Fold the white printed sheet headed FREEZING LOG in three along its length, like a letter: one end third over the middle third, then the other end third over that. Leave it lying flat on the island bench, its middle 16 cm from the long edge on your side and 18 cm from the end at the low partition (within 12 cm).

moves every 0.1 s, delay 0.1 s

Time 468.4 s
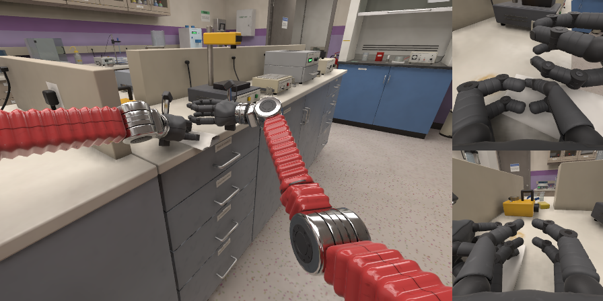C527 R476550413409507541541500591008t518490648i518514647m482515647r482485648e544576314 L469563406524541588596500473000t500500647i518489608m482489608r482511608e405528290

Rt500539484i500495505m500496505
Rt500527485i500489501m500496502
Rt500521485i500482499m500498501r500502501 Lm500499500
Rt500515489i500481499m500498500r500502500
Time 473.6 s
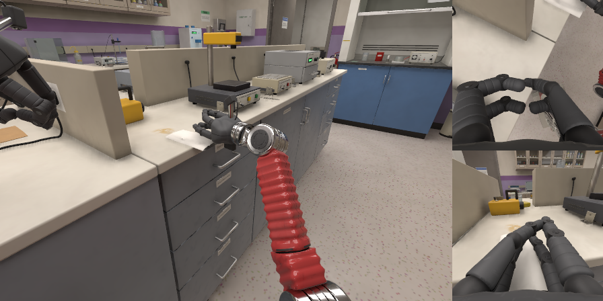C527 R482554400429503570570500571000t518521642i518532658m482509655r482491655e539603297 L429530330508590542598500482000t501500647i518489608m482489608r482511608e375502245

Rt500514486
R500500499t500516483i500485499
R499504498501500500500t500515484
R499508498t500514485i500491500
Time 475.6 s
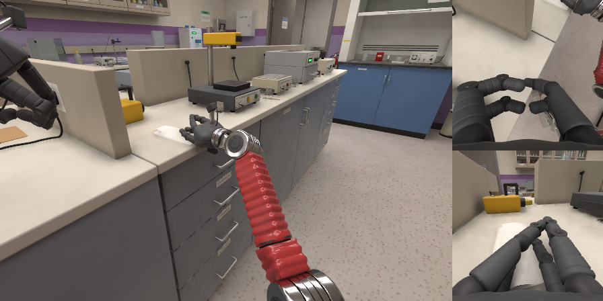C527 R470560408429502570570500571000t518525642i518535658m482511656r482491655e534599299 L429530330508590542598500482000t501500647i518489608m482489608r482511608e375502245

R500500499t500513491
R500499500t500512491m500498499
R500496499t500512491m500503501
R500493499t500510493i500475498r500501500
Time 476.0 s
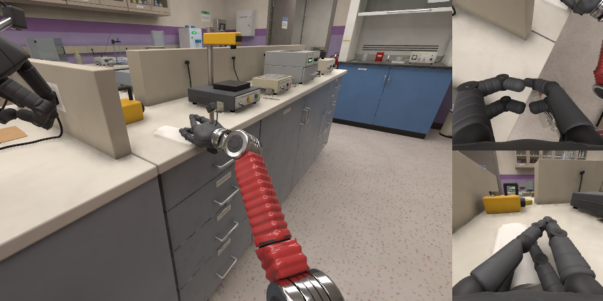C527 R470560408429503570570500571000t518526642i518536658m482504655r482490656e534598299 L429530330508590542598500482000t501500647i518489608m482489608r482511608e375502245

R500490499t500511492m500505501
R500488498500498500500m500505501r500501500
R499487496500496500500t500511492
R496488492500492500500m500506501
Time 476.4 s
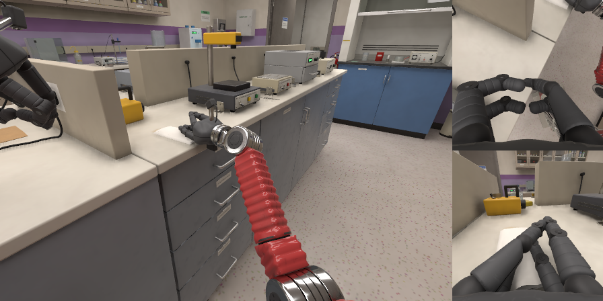C527 R469557408428503569569500572000t518525642i518535658m482506655r482491656e534597300 L429530330508590542598500482000t501500647i518489608m482489608r482511608e375502245

R491492487500485500500m500504501
R490496485500482500500t500510492i500476499
R491500485500482500500t500509491m500504501
R492504487501485500500i500477499m500504501
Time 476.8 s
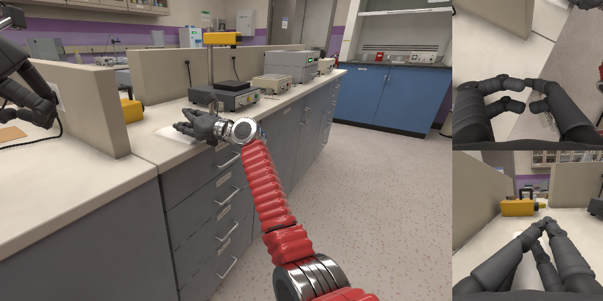C527 R466555403416503555555500584000t518525642i518535658m482509656r482491656e537594303 L429530330508590542598500482000t501500647i518489608m482489608r482511608e375502244

R496508493501491500500t500511489i500478499
R498511497500496500500t500513487i500480499
R499510498t500513487m500499500
R500507498t500514488i500480499
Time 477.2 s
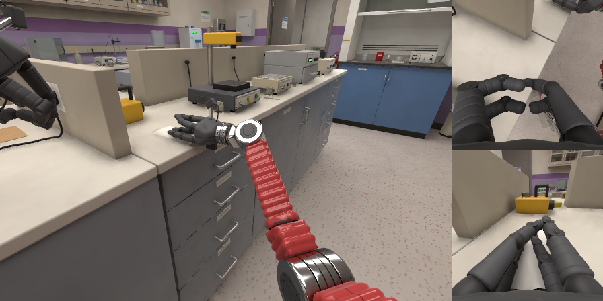C527 R463558400409503542542499591000t518522642i518533658m482513657r482491656e539593305 L429530330508590542598500482000t501500647i518489608m482489608r482511608e375502244

R500503499t500515488
R499501500499500499500t500519485i500480498m500500499
R499500501498500497500t500517488
R497499502498500495500t500517488i500479498r500499500
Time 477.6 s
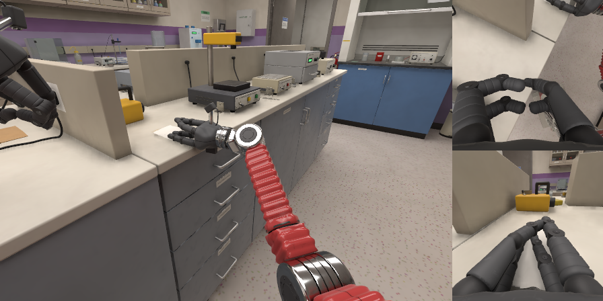C527 R463561400409503541541499591000t518523642i518533658m482512656r482491656e539593304 L429530330508590542598500482000t501500647i518489608m482489608r482511608e375502245

R495498503496500492500i500477498
R494497504495500490500t500514490i500480499m500502500
R494497506495500490500i500476498m500502499r500501499
R493497510496500492500t500513491m500504499
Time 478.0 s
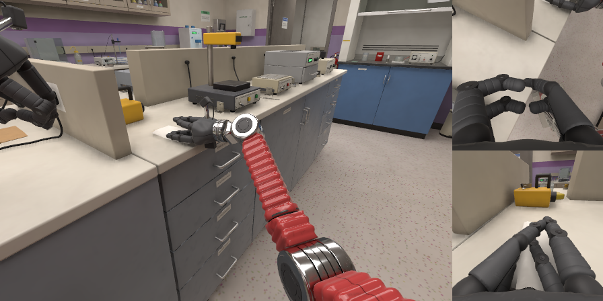C527 R461560401410515541541500591000t518526642i518536658m482507655r482489656e539588308 L429530330508590542598500482000t501500647i518489608m482489608r482511608e375502245

R490497514498500495500t500512491r500502499
R487498517m500508499
R486498519500500499500t500511492m500505499r500501500
R488498517t500512492
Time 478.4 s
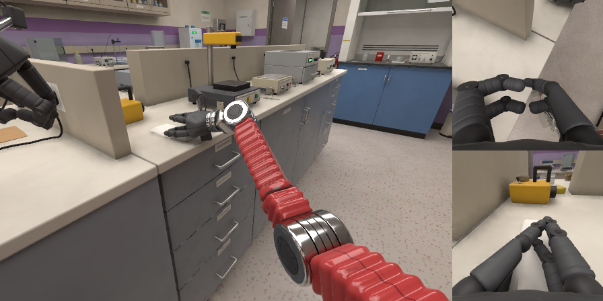C527 R457560407411523540541500591000t518525642i518535658m482509654r482491655e537575312 L429530330508590542598500482000t501500647i518489608m482489608r482511608e375502245

R491498514m500505501
R494498508t500511492m500504502
R497498503m500497502
Rm500500502
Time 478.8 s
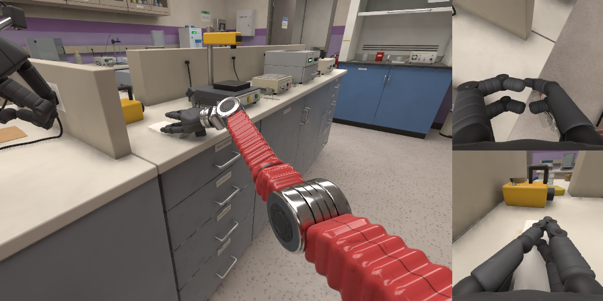C527 R453560413411524539540500591000t518526642i518536658m482515655r482492655e533562314 L429530330508590542598500482000t501500647i518489608m482489608r482511608e375502244

Rm500494500r500499501
Rm500493499
hold
Rm500495499
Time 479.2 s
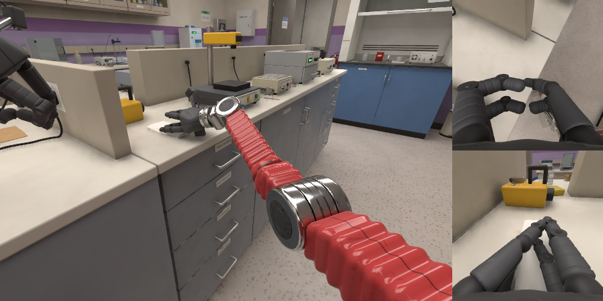C527 R452560413411524540541500591000t518525643i518535658m482511656r482490656e533561314 L429530330508590542598500482000t501500647i518489608m482489608r482511608e375502244

R500498499m500497499r500501499
R500497499
R500496499m500500499
R500494499m500501500
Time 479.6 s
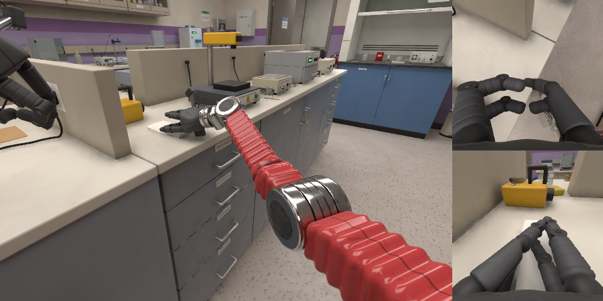C527 R452560413411524540541500591000t518525643i518535658m482506655r482491655e533561314 L429530330508590542598500482000t501500647i518489608m482489608r482511608e375502244

R501491498m500503501
R503486497
R507480495
R515475491500501500500
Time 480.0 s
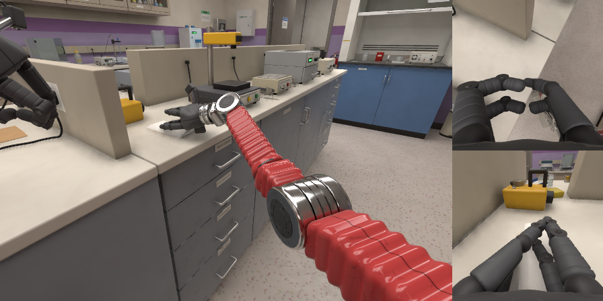C527 R453556413411524540541500591000t518525643i518535658m482509656r482491655e533561315 L429530330508590542598500482000t501500647i518489608m482489608r482511608e375502244

R524473488
R536476486500502500500t500511491i500476499
R545481484500503499500t500510491
R550484483499503499500t500510490i500477499
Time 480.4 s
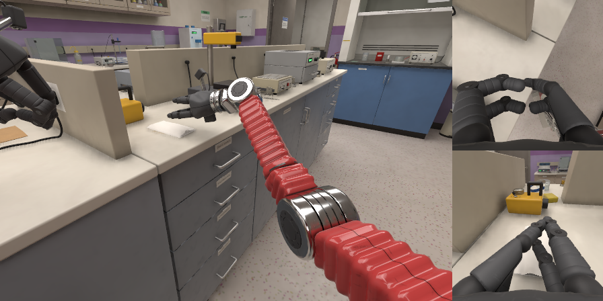C527 R463546409413524542543500590000t518525643i518535658m482509656r482491655e539569315 L429530330508590542598500482000t501500647i518489608m482489608r482511608e375502244

R553484484499504499500t500513488
R554485484500504499500t500514487i500480499
R553485484500504500500t500514487i500481499
R552486484499503500500t500513487i500482499
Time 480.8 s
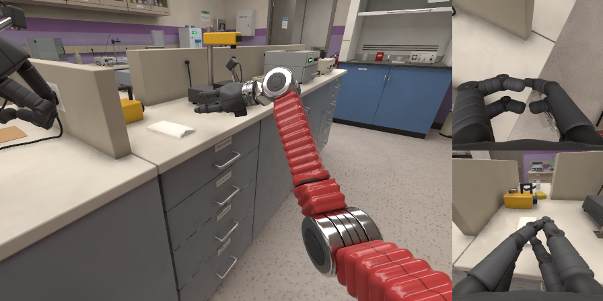C527 R486540402416526547549499587000t518522643i518533658m482509656r482491655e552578314 L429530330508590542598500482000t501500647i518489608m482489608r482511608e375502245

R547487485499503499500t500514486
R535490489t500516484i500483499
R522492493500501500500t500516483 L500499499
R510496497t500515484i500484499
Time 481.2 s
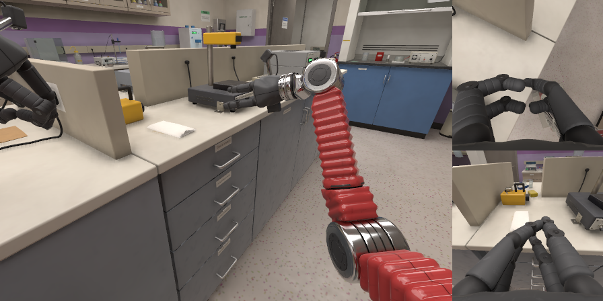C527 R505536397418527551553499585000t518521641i518532658m482509656r482491655e562582314 L429530330508590542598500482000t501500647i518489608m482489608r482511608e375502245

Rt500514485
Rt500513486i500485499
Rt500516484i500492500
Rt500513487i500487499
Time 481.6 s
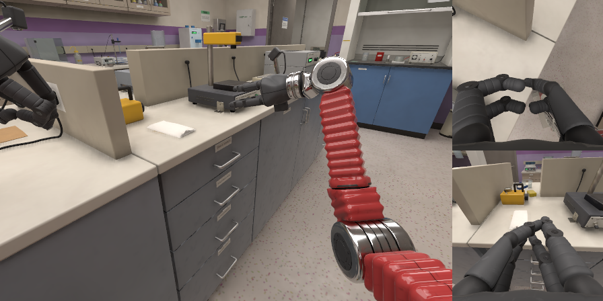C527 R508535396419527551553500585000t518519641i518531658m482509656r482491655e564582314 L429530330508590542598500482000t501500647i518489608m482489608r482511608e375502245

Rt500512488i500493500
R500498499t500511489i500488499
Rt500511490i500488499
hold
Rt500511491i500491500
Ri500490500
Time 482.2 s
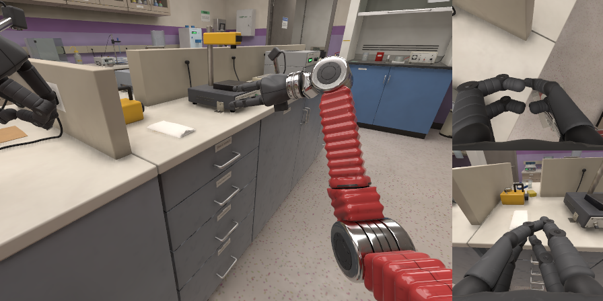C527 R508535396419527551553500585000t518520640i518530658m482509656r482491655e564582314 L429530330508590542598500482000t501500647i518489608m482489608r482511608e375502245

Ri500490500
Ri500487499
Rt500511491
Rt500513490i500487498
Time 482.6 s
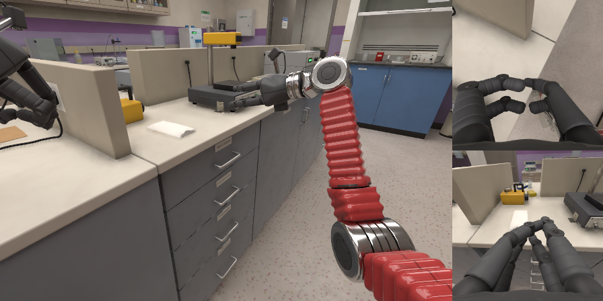C527 R508535396419527551553500585000t518521640i518531658m482509656r482491655e564582314 L429530330508590542598500482000t501500647i518489608m482489608r482511608e375502245

Rt500511490i500490499
Rt500512489i500488499
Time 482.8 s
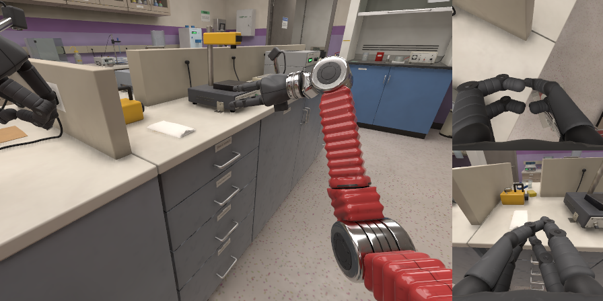C527 R508535396419527551553500585000t518522640i518530658m482509656r482491655e564582314 L429530330508590542598500482000t501500647i518489608m482489608r482511608e375502245

Rt500509491i500487499
Rt500510491
Rt500511491
Rt500509492
Rt500510491
Rt500509492
Rt500510491
Rt500509491
Rt500511490
Rt500510491i500487500
Rt500511490
Rt500509492i500486499
Rt500511491
Rt500510491i500485498
Rt500511490i500488498
Rt500509492i500486498
Rt500510491
done
